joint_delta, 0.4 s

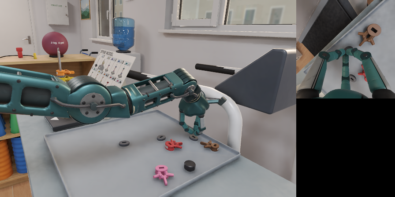R joints 4 67 34 26 -48 149, 798 1 900, 28 9 -95, -90 -31 -30, 4, tips 0 -11 152, 9 5 153, -9 5 152. Torso joints 557. Base. Camera 272 -439 1231, 55 77 -31, 82 -57 4

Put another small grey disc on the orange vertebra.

R501496491506512491501t500501500i500500500m500500500 B500500500
